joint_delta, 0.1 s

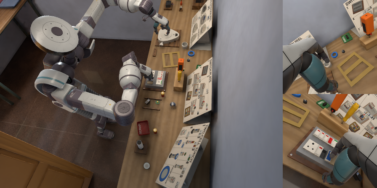R joints 115 14 -99 119 55 -92 107, 546 156 92, -14 0 -99, 99 0 -14, 33, tips 22 21 153, 21 94 154, 8 54 93. L joints 149 89 -113 116 76 -64 31, 639 501 256, 0 0 -100, -100 -1 0, 41, tips 21 -16 153, 21 -101 154, 9 -54 92. Torso joints 430. Base. Camera 845 -698 1335, -21 48 -85, 97 20 -13

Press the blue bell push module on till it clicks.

R489498493491492507497501t499500500i500501500m500500500 L499498499497501502499501t500500500i500499500m500500500 B500500500
